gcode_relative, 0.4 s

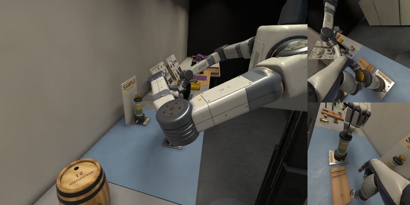R 470 -204 133, -13 12 -98, 64 77 1, 41, tips 15 8 125, 15 85 126, 6 43 74, -10 40 66, -21 39 60. L 457 -16 206, 1 0 -100, 29 96 0, 29, tips 16 -25 124, 23 -70 125, 6 -69 125, -10 -42 56, -22 -42 51. Base. Camera 283 722 608, 32 -85 -42, -94 -34 -4

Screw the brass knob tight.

T1 G91 G1 X0.0 Y0.0 Z0.0 A0.0 B0.0 C0.0 S40.6
T2 G91 G1 X1.2 Y-0.8 Z-1.0 A-0.1 B0.0 C-30.1 S14.6
